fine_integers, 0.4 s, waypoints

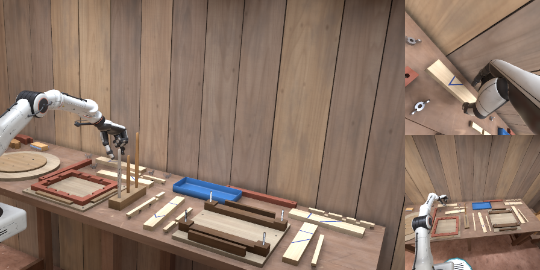R 907 31 76, -1 -37 -93, 100 -4 1, 37, tips 22 26 177, 21 107 178, 9 62 106, -14 57 94, -30 55 85. Base. Camera -822 -1236 790, 88 40 -27, 43 -90 6
90694,3073,7639,20569,19761,-3834,3672,2161,2625,17661,2123,10681,17781,882,6172,10579,-1411,5727,9393,-3004,5521,8488,0,0,0

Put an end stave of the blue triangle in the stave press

90857,2940,6888,20275,19695,-4187,3660,2160,2647,17660,2105,10682,17776,856,6178,10620,-1423,5737,9444,-3020,5524,8461,1,3,0
